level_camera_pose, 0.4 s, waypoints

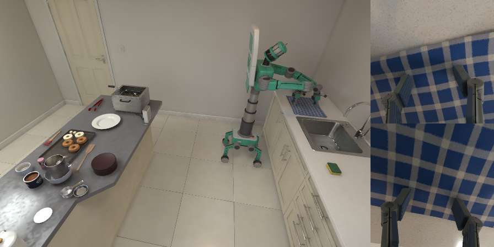R 1283 1090 1959, 0 100 0, -21 0 -98, 66. L 1513 1089 1908, 26 96 -6, -21 0 -98, 67. Base. Camera 1107, 1 58 81, 100 -1 0
R821772740500600500479500402066 L878772727526596494479500402067 B500500500

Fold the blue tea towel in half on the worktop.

R821774740501600500479500402066 L878774727526597495479500402064
